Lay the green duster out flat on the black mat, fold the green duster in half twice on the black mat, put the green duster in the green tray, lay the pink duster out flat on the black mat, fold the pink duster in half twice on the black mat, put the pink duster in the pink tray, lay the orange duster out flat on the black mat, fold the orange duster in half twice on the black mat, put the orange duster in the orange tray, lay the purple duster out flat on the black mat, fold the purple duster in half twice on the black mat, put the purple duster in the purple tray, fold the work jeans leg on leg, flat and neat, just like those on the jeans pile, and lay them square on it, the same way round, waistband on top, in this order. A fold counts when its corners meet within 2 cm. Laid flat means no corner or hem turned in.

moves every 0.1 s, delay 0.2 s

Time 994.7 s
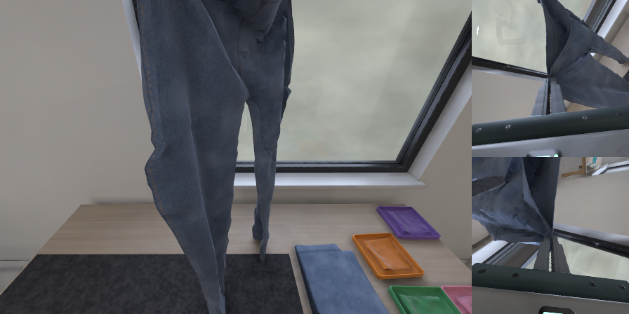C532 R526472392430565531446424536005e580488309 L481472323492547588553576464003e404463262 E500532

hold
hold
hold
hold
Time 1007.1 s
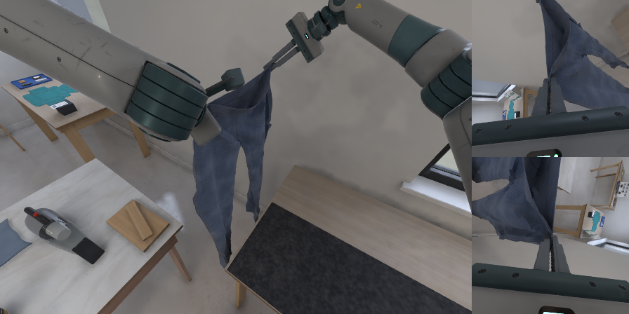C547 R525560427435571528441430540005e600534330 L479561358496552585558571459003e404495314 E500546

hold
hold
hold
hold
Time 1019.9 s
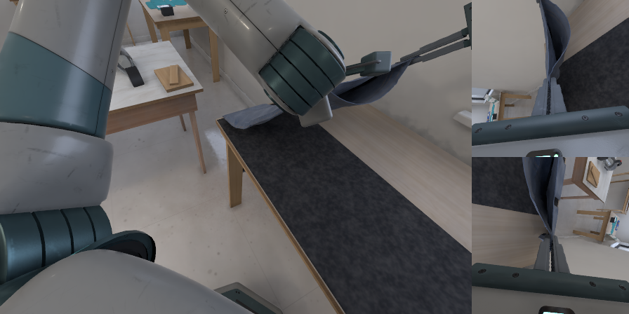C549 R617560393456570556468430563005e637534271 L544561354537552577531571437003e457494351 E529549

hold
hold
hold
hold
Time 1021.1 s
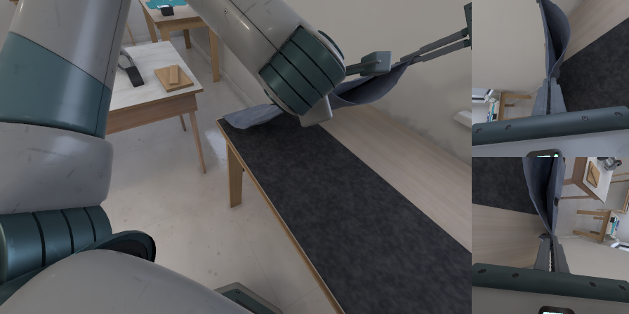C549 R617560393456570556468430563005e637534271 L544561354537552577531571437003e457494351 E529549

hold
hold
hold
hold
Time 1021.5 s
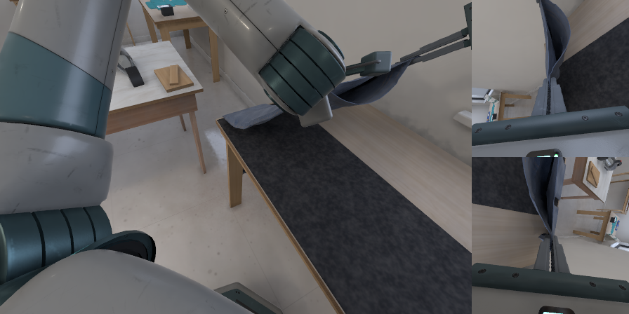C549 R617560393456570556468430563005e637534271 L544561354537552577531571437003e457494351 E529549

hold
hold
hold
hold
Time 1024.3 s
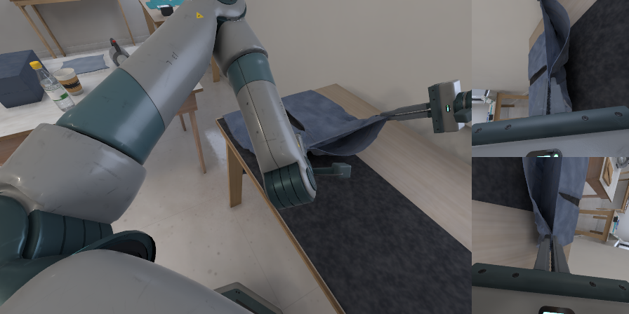C549 R622603385454566559470426560005e647559259 L547604347537549579530574440003e489526357 E529549

hold
hold
hold
R499498499
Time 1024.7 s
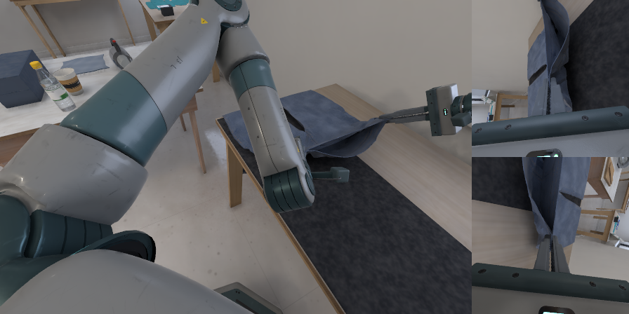C549 R622604385454567559470426560005e647560259 L548605347537549579529575440003e489527357 E529549

hold
hold
hold
hold
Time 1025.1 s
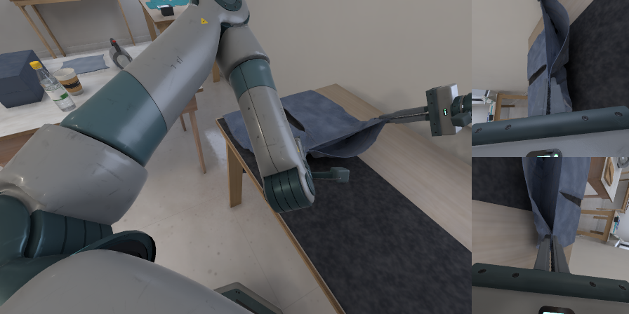C549 R622604385454567559470426560005e647560259 L548605347537549579529575440003e489527357 E529549

hold
hold
hold
hold
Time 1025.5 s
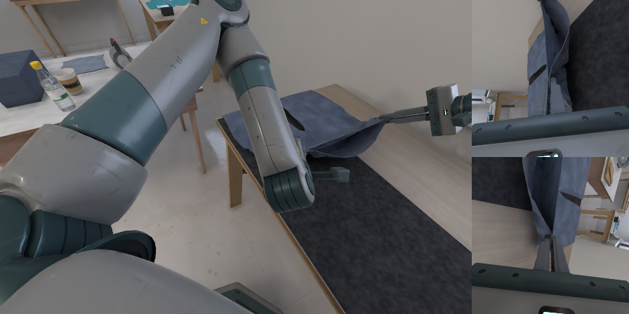C549 R622604385454567559470426560005e647560258 L548605347537549579529575440003e489527357 E529549

hold
hold
hold
hold
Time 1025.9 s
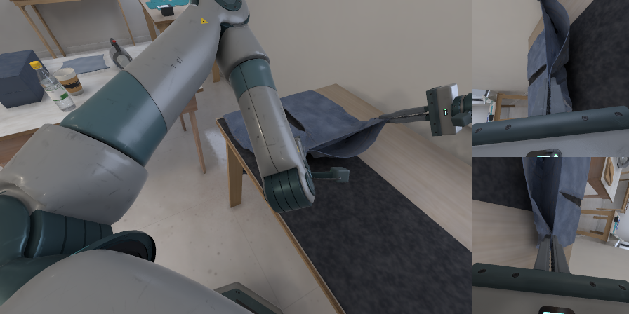C549 R622604385454567559470426560005e647560258 L548605347537549579529575440003e489527357 E529549

hold
hold
hold
hold
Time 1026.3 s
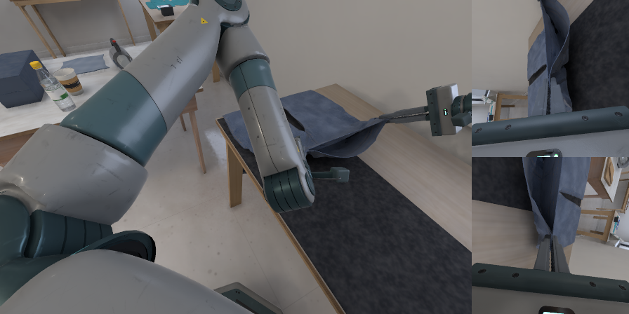C549 R622604385454567559470426560005e647560258 L548605347537549579529575440003e489527357 E529549

hold
hold
hold
hold
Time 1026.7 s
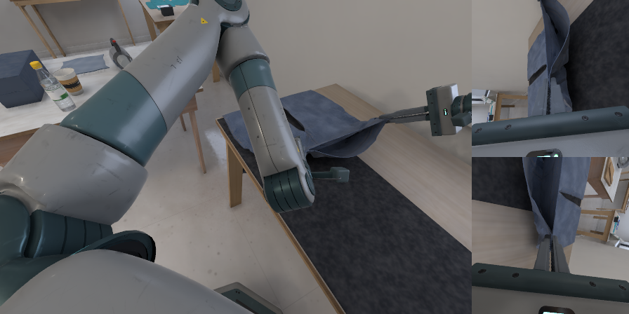C549 R622604385454567559470426560005e647560258 L548605347537549579529575440003e489527357 E529549

hold
hold
hold
hold
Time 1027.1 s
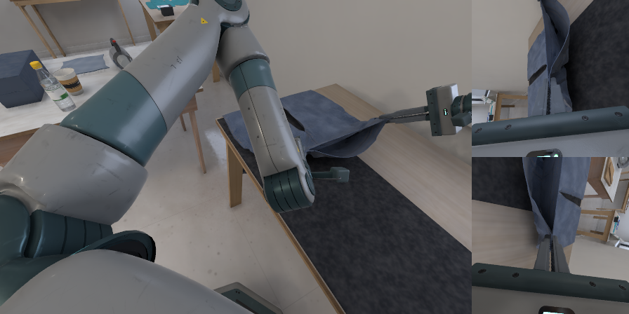C549 R622604385454567559470426560005e647560259 L548605347537549579529575440003e489527357 E529549

hold
hold
hold
hold
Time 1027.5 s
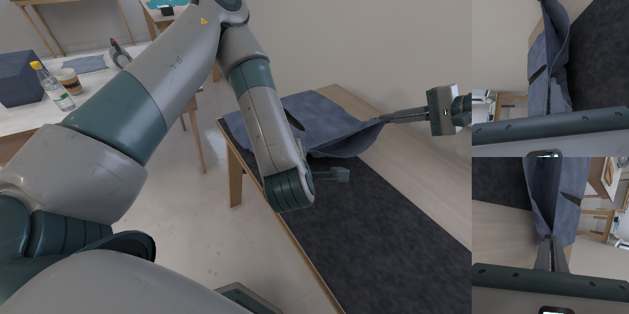C549 R622604385454567559470426560005e647560259 L548605347537549579529575440003e489527357 E529549

hold
hold
B499499500
B497496500
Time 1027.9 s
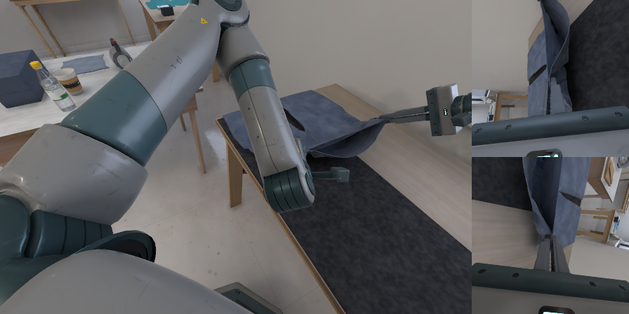C549 R622604385454567559470426560005e647560259 L548605347537549579529575440003e489527357 E529549

B494491500
B490484500
B485478499
B481473499
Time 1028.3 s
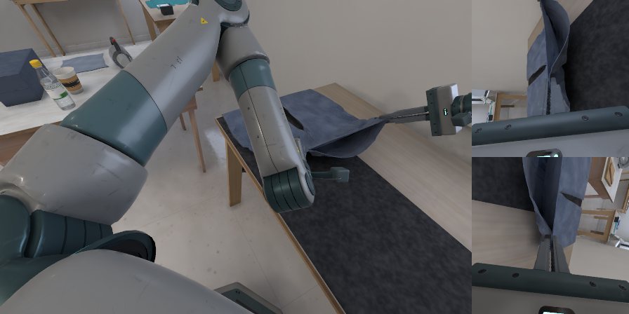C549 R622604384455567559470426560005e648560257 L548605347537549579529574440003e490527356 E529549

B478468499
B475463499
R501498498500500500490 B472459499
B469455499
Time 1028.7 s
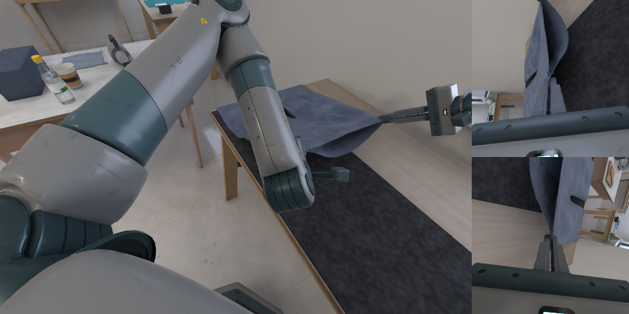C549 R622604385455567559470426560004e648560258 L548605347537549579530575440003e490527356 E529549

B467451499
L500498497 B464448498
B462446498
B461443499
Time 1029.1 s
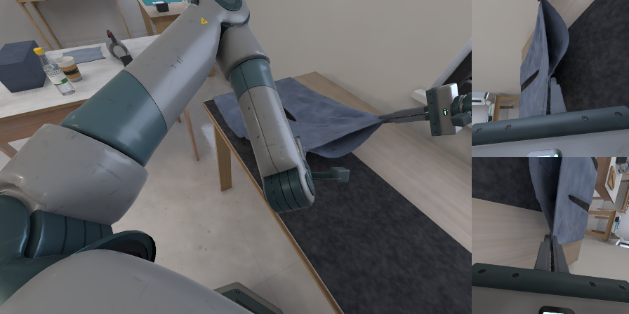C549 R622604385454567559470426560004e647560258 L547605347537549579529575440003e490527357 E529549

B460441499
B459441499
B459441498
B459440498
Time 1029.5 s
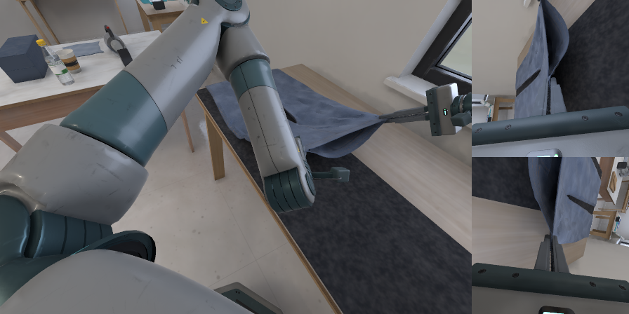C549 R622604385454566559470426560004e647560258 L547605347537549579529575440003e489527357 E529549

B460440499
B461442499
B461444498
B463446498
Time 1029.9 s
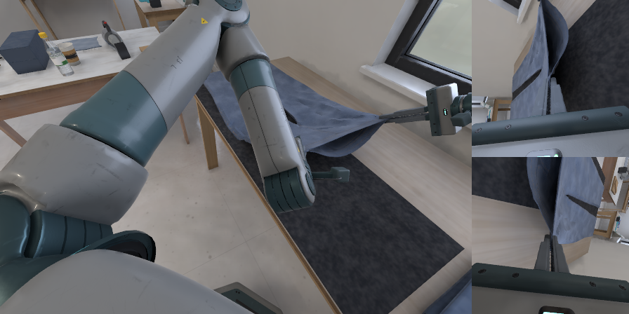C549 R622604385454566559470426560004e647560259 L548605347537549579529575440003e489527357 E529549

B465449499
B467452499
B470456499
B473460499
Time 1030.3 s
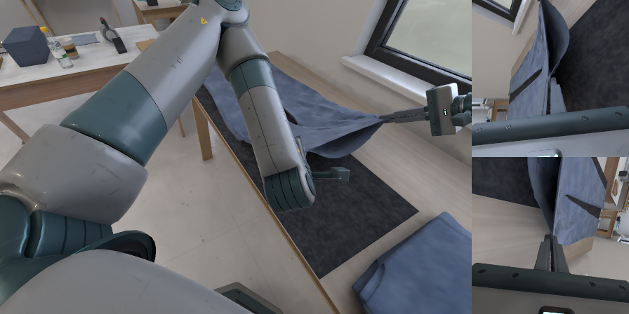C549 R622604385454566559470426560004e647560259 L547605347537549579529575440003e489527358 E529549

B476465499
B479470500
B483475500
B487480500
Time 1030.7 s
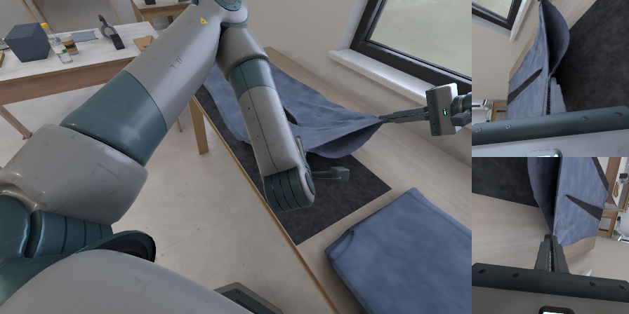C549 R622604385454566559470426560004e647560259 L547605348537549579529575440003e489527358 E529549

B491486499
B494492499
hold
hold
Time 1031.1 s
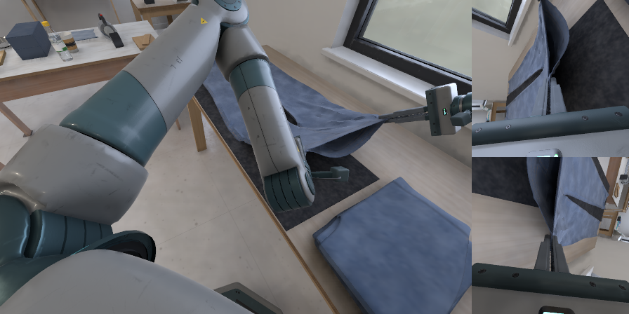C549 R622604385454566559470426560004e647560259 L547605348537549579529575440003e489527358 E529549

hold
hold
hold
R499498498
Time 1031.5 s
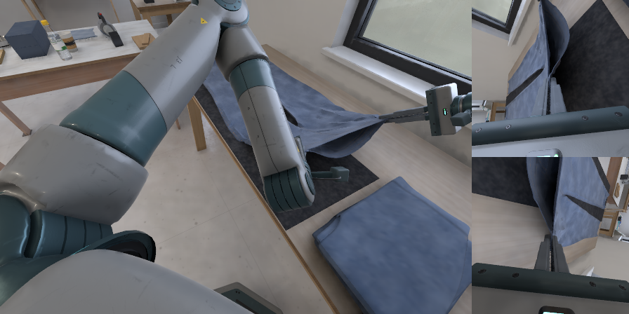C549 R622604385454567559470426560004e647560258 L548605347537549579529575440003e490527357 E529549

L498498499
hold
hold
hold
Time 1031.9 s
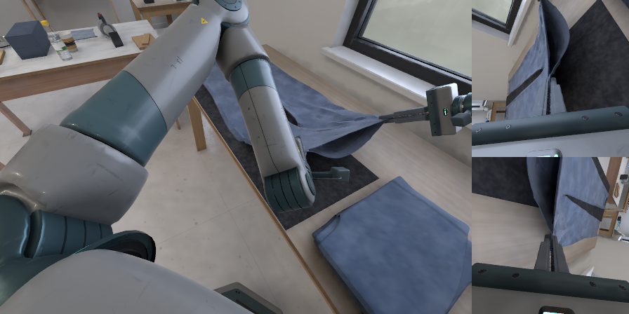C549 R622604385454566559470426560004e647560258 L548605347537549579529575440003e489527357 E529549

R501502496499500499500 L501502495499500499500
R502508493497499498500 L503507491497500499500
R505515491496499498500 L506513486496499498500
R506520489494499497500 L508517483495499497500
R506525489493499497500 L509522482494498496500
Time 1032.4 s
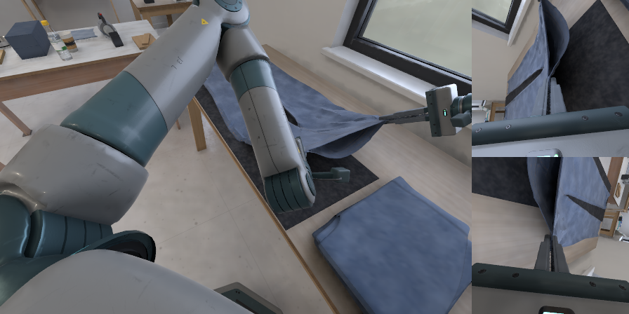C549 R623606384455568558469427561004e647560258 L548606346537550578530574439003e491529357 E529549

R505527490493499496500 L508524484493499496500
R503528491493499496500 L505527487493499496500
R501528493494499497500 L503529491494500497500
R500528494495500497500 L502530493494500497500
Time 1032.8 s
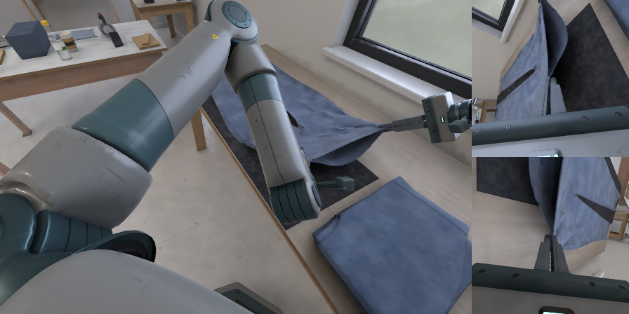C549 R625614381456573553466432565004e646562259 L551613341537553576533569435003e495536357 E529549

R500528496495500497500 L501530495494500497500
R500528497495500497500 L500530497494500497500
R500527498495500497500 L499530498495500497500
R500523498496500498500 L498525498496500498500
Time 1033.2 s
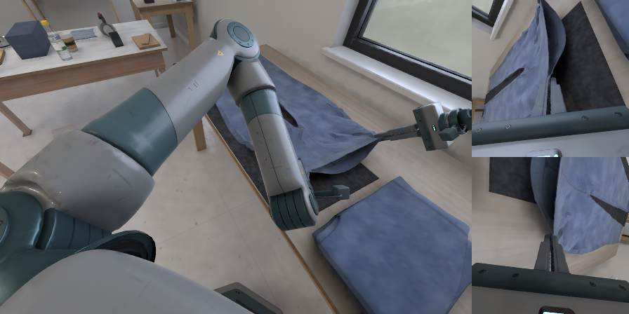C549 R625624380459577548464437569004e645565261 L552623340539557573536563431003e495545358 E529549

R500517498497500498500 L499519499497500498500
L499511499
hold
R498500499
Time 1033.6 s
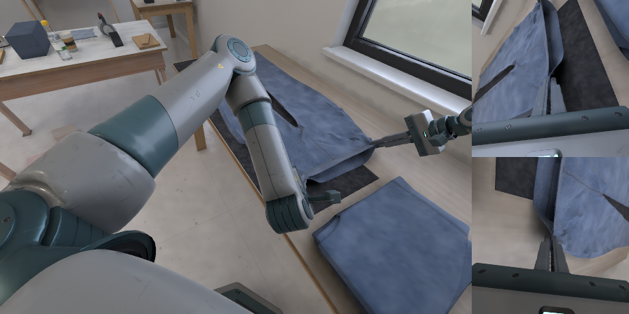C549 R626631379460580545463441572004e643567263 L552631339540559570537560429003e494550359 E529549

hold
L499499499
hold
hold
hold
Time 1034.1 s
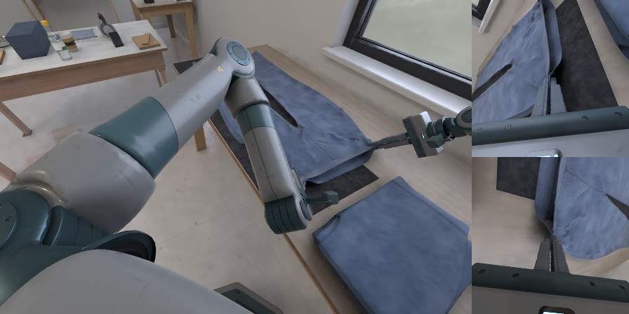C549 R626632379461580545462441572004e643567264 L552632339540559570537559429003e494551359 E529549

hold
R499499500
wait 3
R499498499500500500515 L499500499500500500514
R499498499500500500510 L499500499500500500510
L499499499
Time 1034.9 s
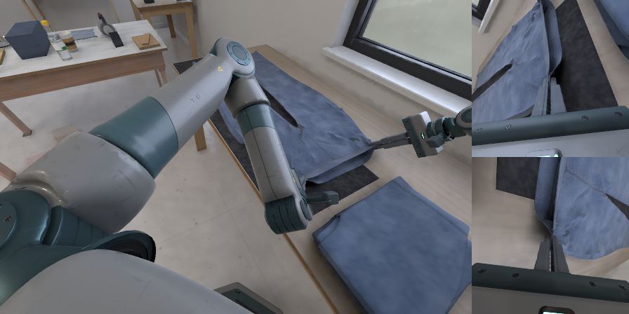C549 R626632379460580545462441572010e643567264 L552632339540559570537559429018e494551359 E529549

hold
L499499500
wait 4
L499499501
hold
hold
hold
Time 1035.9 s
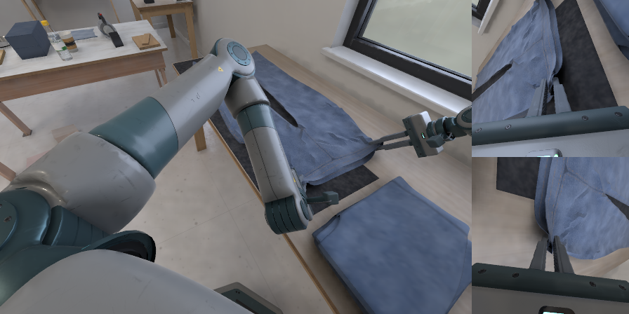C549 R626632379460580545462441572014e643567264 L552632340540559570537559429014e494550359 E529549

hold
R503498494500500500508 L496500492496498501508
R507497487 L494500484492496502500
R512496480 L492499476487494504500
R514493477 L492497472484493505500
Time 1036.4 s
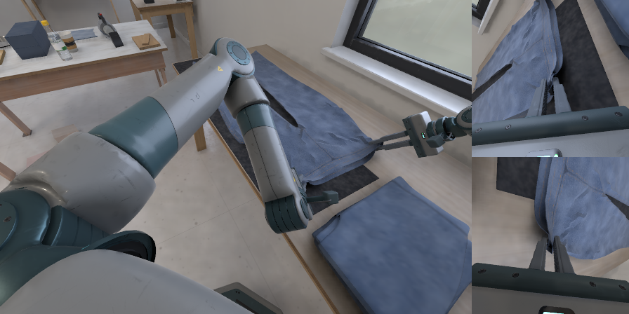C549 R626632379460580545462441572022e644567262 L552632339539561569538558428022e493551359 E529549

R514489479 L493494474482492507500
R511484483 L496491479480493507500
R509477486e507487490 L499485485480493508500
R508471488 L500479489479494507500
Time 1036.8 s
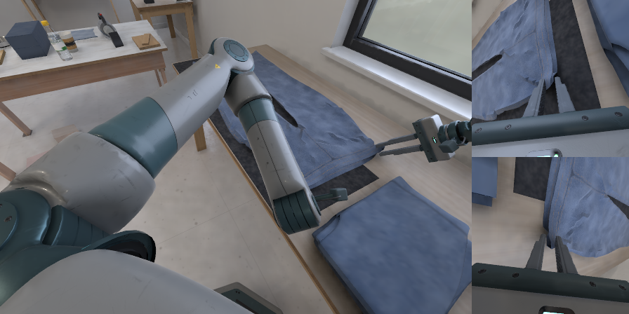C549 R631630373460580545463441572022e648566256 L550631331530574561540548422022e492549359 E529549

R506467490 L501474490479494507500
R504466492499500499500 L502470491479494507500
R503469495497501497500 L501469492480492506500
R501473498495501494500 L500469495481490505500
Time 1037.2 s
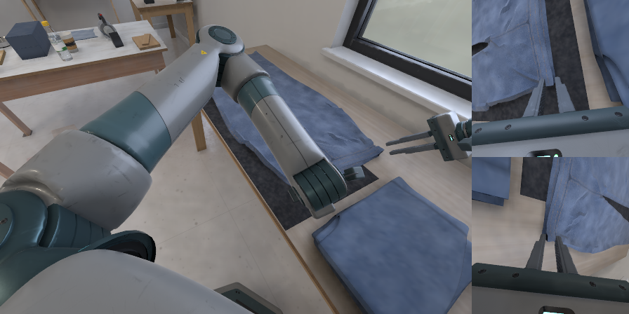C549 R634622369460580545462441572022e650561253 L550626328520587544543533416022e486542361 E529549

R499477500493501493500 L498468500483487503500
R497479501492501491500 L496467507485484502500
R496480502491502491500 L494465515487482502500
R495480502491502491500 L492465522488481502500
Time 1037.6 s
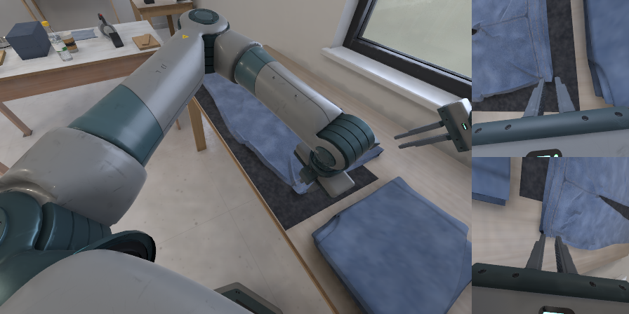C549 R634614368465584541460447575022e649553255 L551616327511596527551518416022e479536363 E529549

R494482504491502491500 L491465529489481502500
R493484506492502491500 L491466534489482502500
R492487507492502492500 L492467536490483501500
R492488507493502492500 L493469536490484501500
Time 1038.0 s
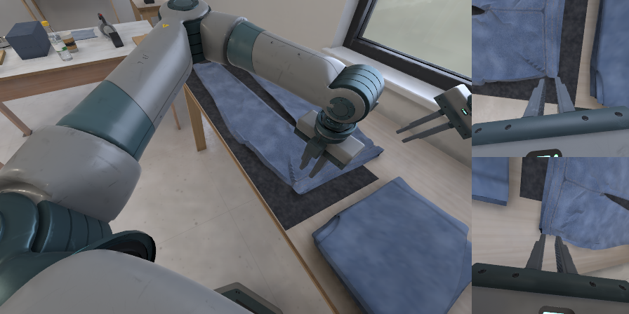C549 R633608369475591533457459580022e646546261 L549605334505599516567509426022e470532364 E529549

R492490508493502493500 L493470537491485501500
R492492508494501493500 L492472538492486501500
R493494507495501494500 L492477532494489501500
R494495505 L492482524495492501500
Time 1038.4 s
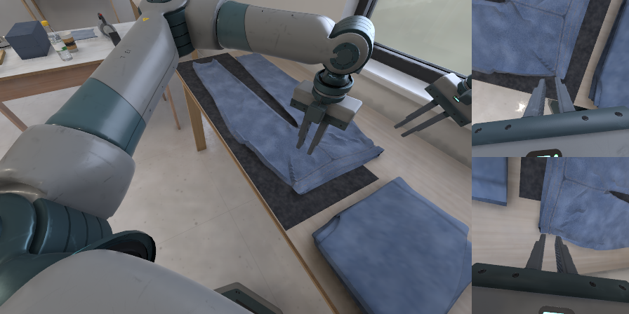C549 R631605372483595526456469584022e641541268 L547596346501600505579502439022e463530365 E529549

R496496503498501497500 L494489514
hold
L498497502500499500500
hold
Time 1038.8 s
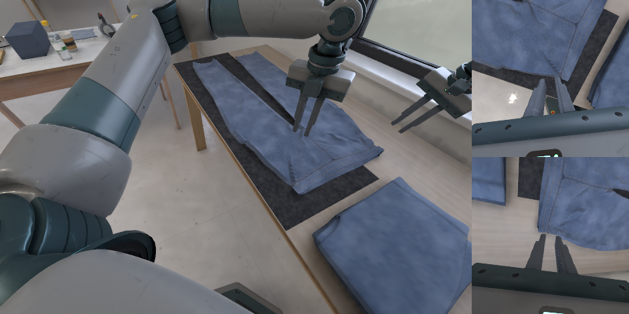C549 R630604374487597523455474586022e638539271 L545590353500600500584500446022e460529365 E529549

hold
hold
B500501499
B501505498
B503511496
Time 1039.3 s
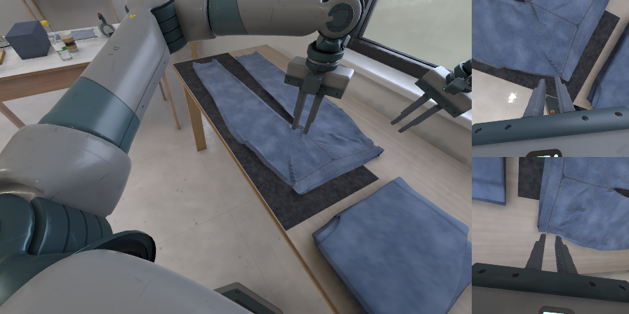C549 R630604374488597523455474586022e637539272 L545590354500600500584500446022e460529365 E529549

B505517493
L498500501 B506522490
B507528488
B509533486
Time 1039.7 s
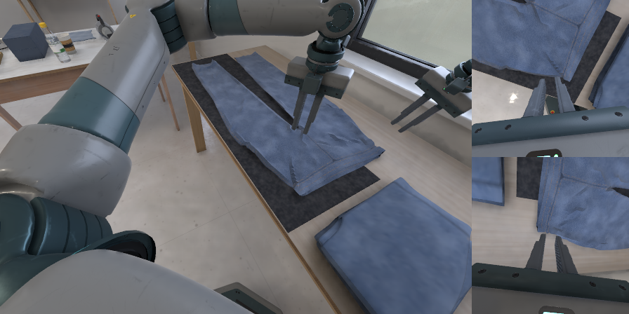C549 R629604374488597523455474586022e636539273 L544590354500600500584500446022e459529367 E529549

B511538484
B512542482
B513547480
B514551478
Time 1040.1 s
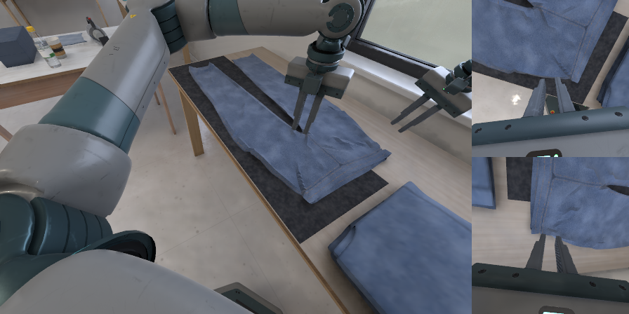C549 R630604374488597523455474586022e636539273 L545590354500600500584500446022e459529368 E529549

B516555476
B517558475
B518562473
B518564472
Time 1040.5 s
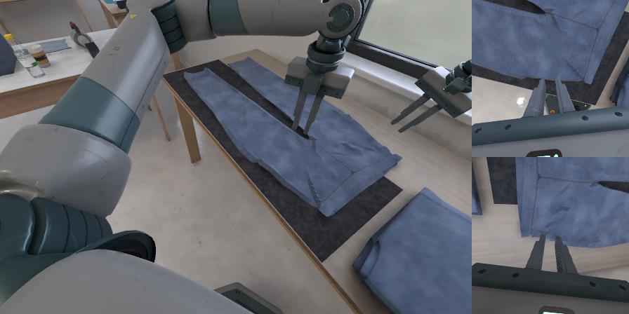C549 R630604374488597523455474586022e635539273 L545590354500600500584500446022e459529368 E529549

B519567471
B520568471
B520570470
B520571469
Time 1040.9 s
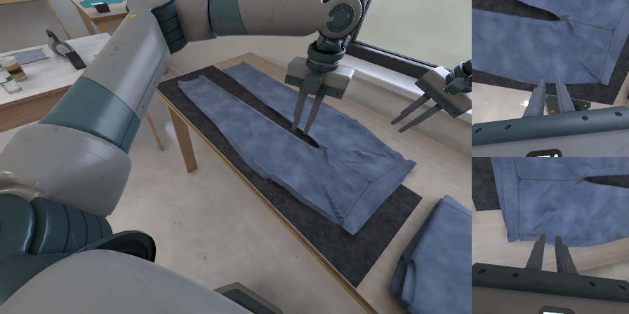C549 R630604374488597523455474586022e635539273 L545590354500600500584500446022e459529369 E529549

B521571469
B521571469
B521571470
B520570470
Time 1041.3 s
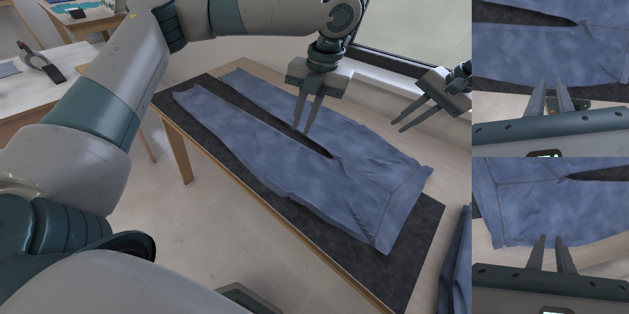C549 R630604374488597523455474586022e635539273 L545590354500600500584500446022e459529368 E529549

B520569470
B519567471
B519565472
B518562473
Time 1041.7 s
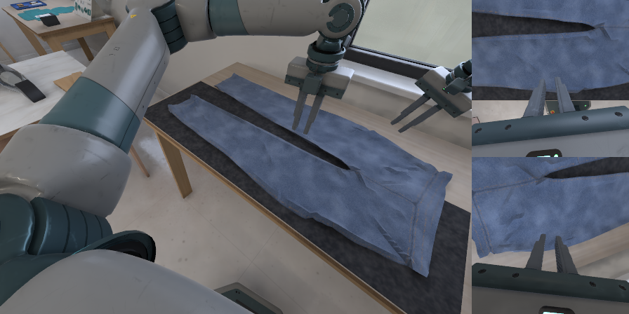C549 R630604374488597523455474586022e636539273 L545590354500600500584500446022e459529368 E529549

B517559474
B516555476
B515552478
B513548479
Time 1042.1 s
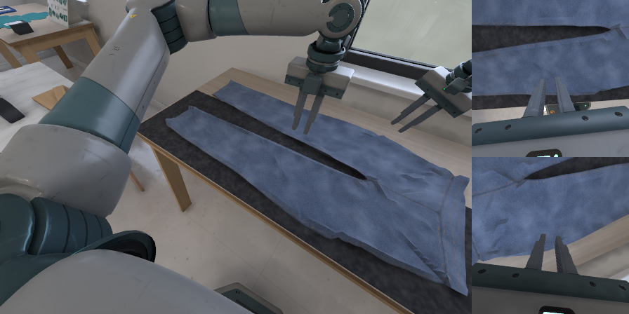C549 R630604374488597523455474586022e636539272 L545590354500600500584500446022e460529367 E529549

B512544481
B511539483
B509534486
B508528488
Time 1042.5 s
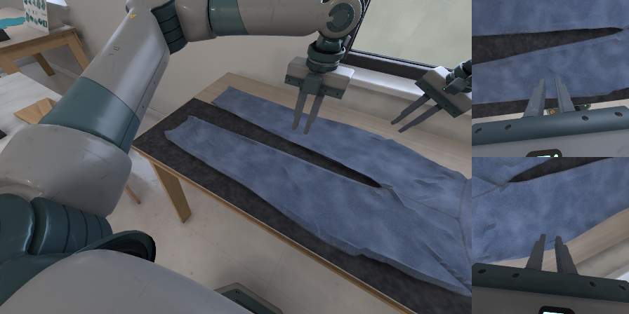C549 R630604374488597523455474586022e637539272 L545590354500600500584500446022e460529367 E529549

B507523490
R500499498 B505518492
B503512495
B501506497
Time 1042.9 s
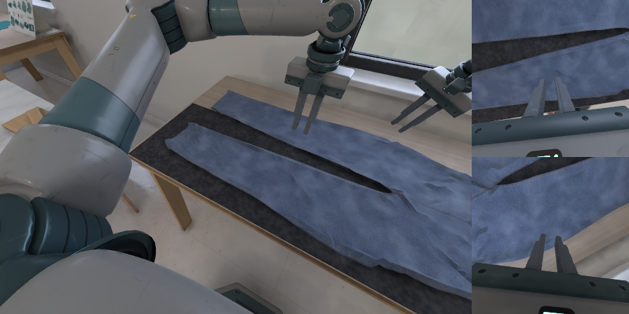C549 R630604374488597523455475586022e637539272 L545590354500600500584500446022e460529365 E529549

hold
hold
hold
hold
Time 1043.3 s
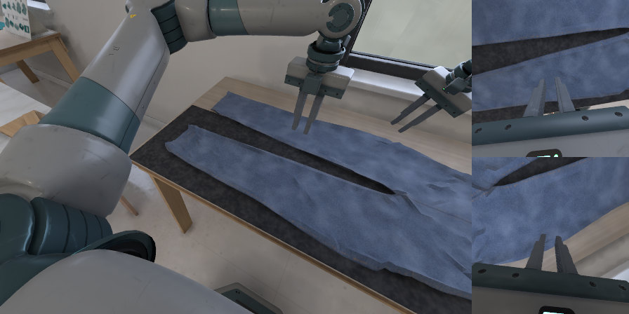C549 R630604374488597523455474586022e638539272 L545590354500600500584500446022e460529365 E529549

hold
hold
hold
hold
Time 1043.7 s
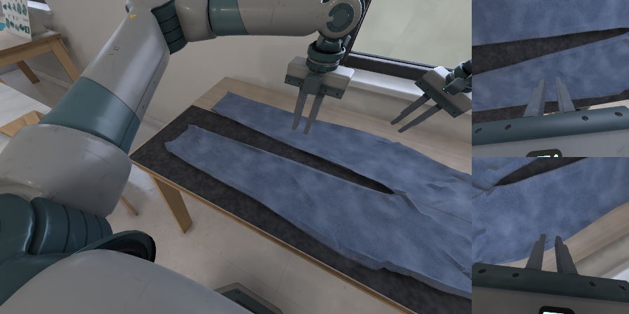C549 R630604374488597523455474586022e638539272 L545590354500600500584500446022e460529365 E529549

E491501
E467503
E436507
E410509
E404510
